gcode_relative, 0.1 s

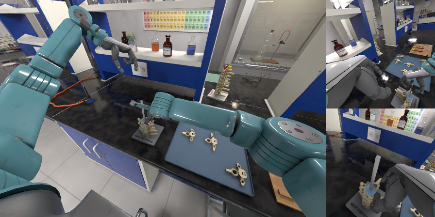R 451 251 152, -8 43 -90, 99 15 -1, 23, tips 17 20 107, 17 72 108, 6 44 68. L 511 365 353, -25 -41 -88, -86 51 0, 29, tips 15 -16 124, 15 -78 125, 7 -44 74. Base. Head 23 40. Camera 128 35 527, 71 30 -64, 40 -92 0

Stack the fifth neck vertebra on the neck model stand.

T1 G91 G1 X4.2 Y-27.0 Z2.9 A-0.3 B1.0 C-4.1 S28.0
T2 G91 G1 X9.3 Y-26.5 Z5.6 A-0.5 B0.3 C2.6 S29.5
